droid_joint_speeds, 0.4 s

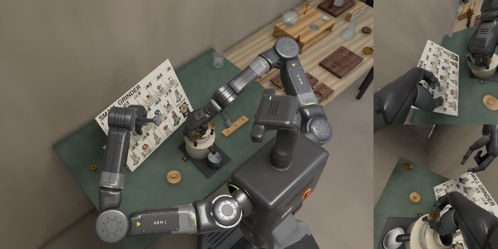R joints 115 28 -95 122 -95 53 -143, 362 45 983, 0 0 -100, 44 90 0, 20, tips 15 31 124, 24 67 126, 6 66 125, -10 40 66, -22 39 60. L joints 109 60 -73 104 103 -79 3, 469 222 1092, 0 0 -100, -70 71 0, 26, tips 16 -27 124, 24 -67 126, 6 -68 125, -10 -40 66, -22 -39 60. Torso joints 229. Base. Camera -160 529 2078, 44 -37 -82, -65 -76 -1

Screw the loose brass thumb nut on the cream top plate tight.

[0.08, -0.09, -0.04, 0.08, -0.24, 0.16, 0.64, 0.99, 0.007, 0.056, -0.022, -0.005, -0.034, -0.010, -0.002, -0.032, -0.012, 0.000, 0.000, -0.008, 0.002, 0.000, -0.008, 0.00, 0.00, 0.00, 0.00, 0.00, 0.00, 0.00, 0.73, 0.000, 0.000, 0.000, 0.000, 0.000, 0.000, 0.000, 0.000, 0.000, 0.000, 0.000, 0.000, 0.000, 0.000, 0.000, 0.000, 0.000, 0.000, 0.000]
